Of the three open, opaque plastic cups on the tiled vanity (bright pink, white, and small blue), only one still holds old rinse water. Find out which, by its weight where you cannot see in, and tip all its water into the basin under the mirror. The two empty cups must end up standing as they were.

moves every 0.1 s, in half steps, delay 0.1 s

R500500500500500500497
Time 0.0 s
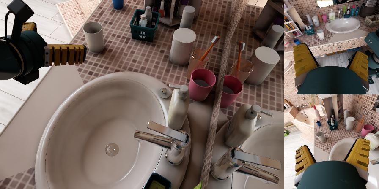C556 R459580339540540582589505454087e382500284 L356581431582538458447523418087e280522386

R506502501498502502500
R515506504496504502489
R533512509490510505500
R552520513485516510479
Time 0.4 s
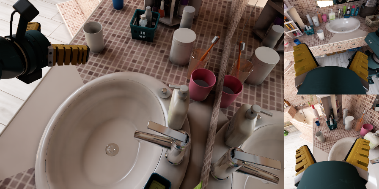C556 R463581340542544579587505451077e385500284 L356581431582538458447523418087e280522386

R566526519481520514500
R575528522481526514488
R581530524481530514500
R577528524481530512489
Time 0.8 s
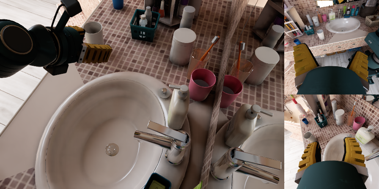C556 R479588345550559563576506435056e397503287 L356581431582538458447523418087e280522386

R575528524483532510500
R575528524487534509489
R573528524487534509500
R569528523487534507490
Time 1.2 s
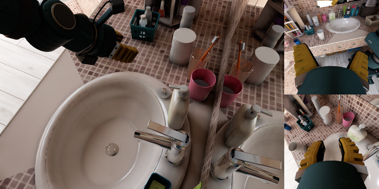C556 R493594350557569546560504420038e409507290 L356581431582538458447523418087e280522386

R567526521490536505500
R569526521492538505494
R564528519492536505500e562544532
R560528518492536503500e560546532
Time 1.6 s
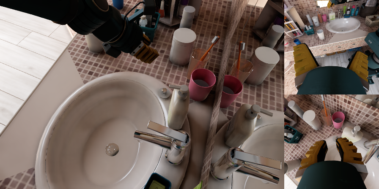C556 R510601355563575522534499406025e426517299 L356581431582538458447523418087e280522386

R560528514494538501500
R558530516494538501500
R554532512494536499500
R551530511496536498500
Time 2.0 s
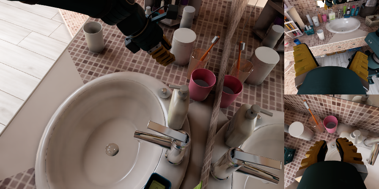C556 R521607358565576503510495401025e435525306 L356581431582538458447523418087e280522386

R549530507498536498500
R547532505498538496500
R543532504500538496500
R541530504500536496500
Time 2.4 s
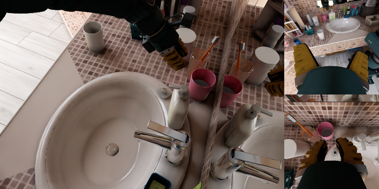C556 R533614360563575481478494403025e445541318 L356581431582538458447523418087e280522386

R540530498499536494500
R536532498501536494500
R534530496503536494500
R530528495503534494500
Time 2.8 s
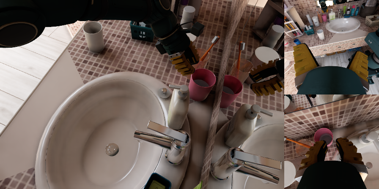C556 R541621359558573465452496412025e451556327 L356581431582538458447523418087e280522386

R524522495503528494500
R516516496504520496500
R508508497502512498500
hold
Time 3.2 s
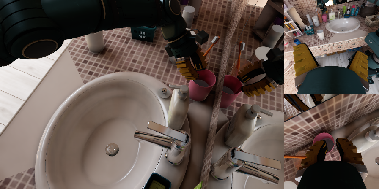C556 R545625358554572457438500422025e452566332 L356581431582538458447523418087e280522386

hold
R500502500
R502510496
R503522492
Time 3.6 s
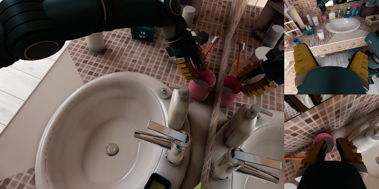C556 R545625358554572457438500422025e453567332 L356581431582538458447523418087e280522386

R509538487
R512546485
R511542487
R509534491500498498500
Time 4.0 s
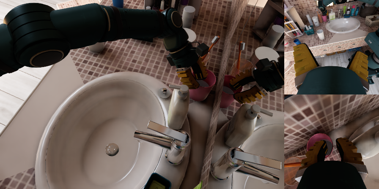C556 R547635355554572457438500422025e454572331 L356581431582538458447523418087e280522386

R507526493
R504520496
R502510500
hold
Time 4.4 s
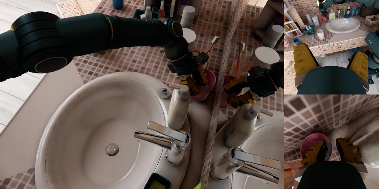C556 R548639354555572457438500421025e455575331 L356581431582538458447523418087e280522386

R500500500
R500500500500500500475
hold
R500500500
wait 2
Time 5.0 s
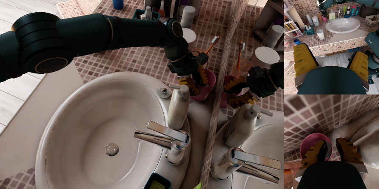C556 R548639354555572457438500421009e455575331 L356581431582538458447523418087e280522386

hold
hold
hold
R498488500500502500500
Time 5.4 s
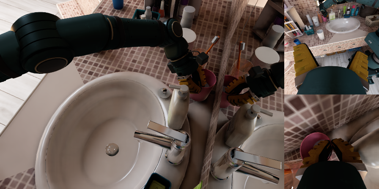C556 R548639354555572457438500421001e455575331 L356581431582538458447523418087e280522386

R494472499
R478448500
R456430503
R435428509498500500500
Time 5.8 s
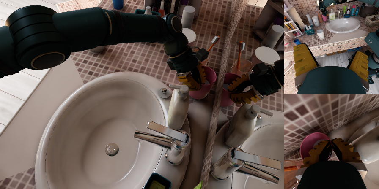C556 R546633354554572457438500422001e454569330 L357581431582538458447523418087e280522386

R419438513496498502500
R407454516494492505500
R401468511491486507500
R398482491487482509500
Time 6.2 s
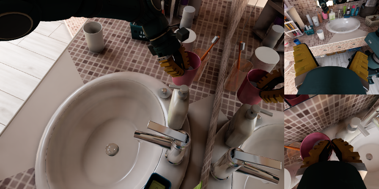C556 R526619357555571457442496419001e444543325 L356581431582538458447523418087e280522386

R402494470485482510500
R408502449483482510500
R415506435483480510500
R424508424485480510500
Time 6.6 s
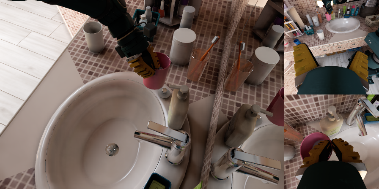C556 R505618349557570457455483412001e436529318 L356581431582538458447523418087e280522386

R431508417485480512500
R436508412485480512500
R438508410483480510500
R444506411485480510500
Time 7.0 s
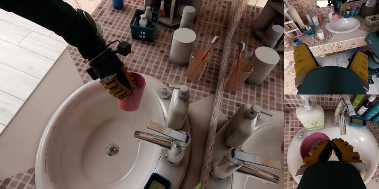C556 R490620331559569458471469409001e429520308 L356581431582538458447523418087e280522386

R448508409485480510500
R451508415485482510500
R458506428487486507500
R472502449492490505500
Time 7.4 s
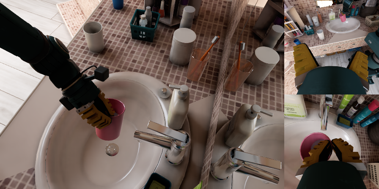C556 R479622312560569459487458410001e423514300 L356581430582538458447523418087e280522386

R484502467494494505500
R492500485
R498500496500498500500
hold
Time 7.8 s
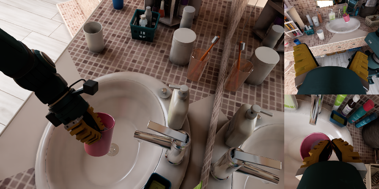C556 R476622306560569459492454411001e421513298 L356581431582538458447523418087e280522386

hold
hold
hold
R502496498494498503500
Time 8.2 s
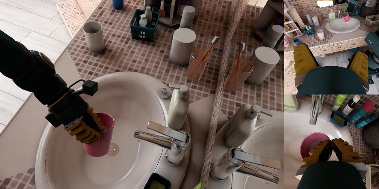C556 R476622306560569459492455411001e421513298 L356581431582538458447523418087e280522386

R504494496486494505500
R504490496481490508500
R504488498473488509500
R506488503469486511500
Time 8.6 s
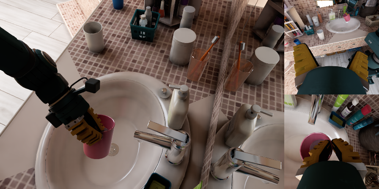C556 R477621305560566455499444417001e422513299 L356581431582538458447523418087e280522386

R509492511469486511500
R511494513469486511500
R509494513469486511500
R510494515469486511500
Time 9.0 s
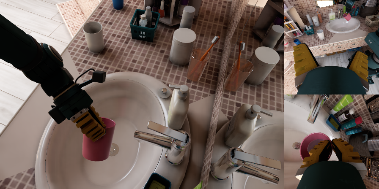C556 R479619307559560446513426434001e425516303 L356581431582538458447523418087e280522386

R508498517469484511500
R508498517469484511500e520518518
R508500517471486511500
R508500517469486511500
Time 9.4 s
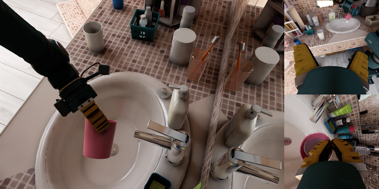C556 R480619310561551439527415455001e429520307 L356581431582538458447523418087e280522386

R508500519469486511500
R506502519469486513500
R506504519469486511500
R504506522469486511500
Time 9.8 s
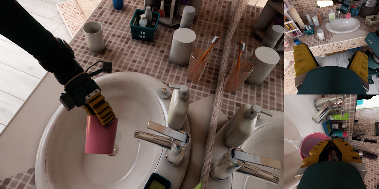C556 R482619315563542435539410479001e432524313 L356581431582538458447523418087e280522386

R505506524469484511500
R504506522469484511500
R504508520469486511500
R502510520469486511500
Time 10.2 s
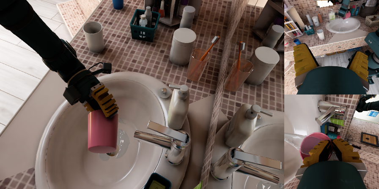C556 R483621319568532434548412506001e435529320 L356581431582538458447523418087e280522386

R500510520467486514500
R500510520469486513500
R500512520469484511500
R498512518469484511500
